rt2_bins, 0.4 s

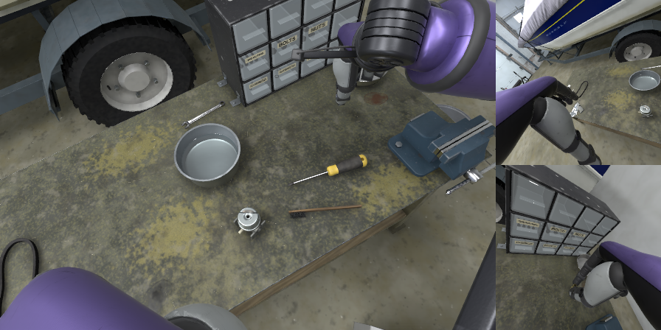R 557 -733 138, 3 2 -100, 10 -99 -1, 0, tips 27 64 217, 28 98 219, 11 77 124, -17 71 110, -37 69 99. L 650 -128 445, 0 0 -100, -100 0 0, 168, tips 26 18 216, 37 -182 218, 7 -183 219, -22 -184 213, -49 -181 180. Camera 560 -166 771, 23 -43 -87, -95 -29 -11

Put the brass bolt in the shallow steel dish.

0 91 61 118 128 129 85 255 128 128 128 128 128 128 128 128 128 128 128 128 128 128 128 128 128 128 128 128 128 0 128 128 128 128 128 128 128 128 128 128 128 128 128 128 128
